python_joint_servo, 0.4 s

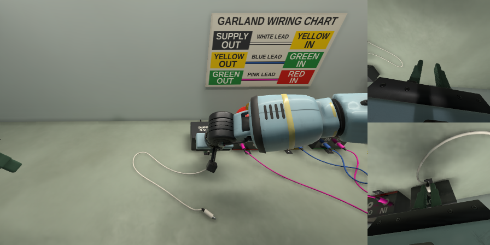R joints 136 22 -118 96 -110 59 -97, 621 -94 865, 50 1 -86, -1 100 0, 11. L joints 149 81 -94 124 -81 95 -146, 423 379 1022, 26 -4 -96, 17 99 0, 30. Torso joints 356. Base. Camera 220 0 1274, 82 0 -58, 0 -100 0
right.servo_j([2.377, 0.381, -2.059, 1.683, -1.917, 1.028, -1.693])
right.gripper.move(0.011)
left.servo_j([2.607, 1.415, -1.647, 2.168, -1.419, 1.651, -2.546])
left.gripper.move(0.030)
torso.move(0.356)
base.move(0.000, 0.000, 0.000)

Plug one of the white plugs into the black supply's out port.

right.servo_j([2.363, 0.364, -2.051, 1.616, -1.893, 1.016, -1.746])
right.gripper.move(0.000)
left.servo_j([2.606, 1.415, -1.648, 2.167, -1.420, 1.650, -2.547])
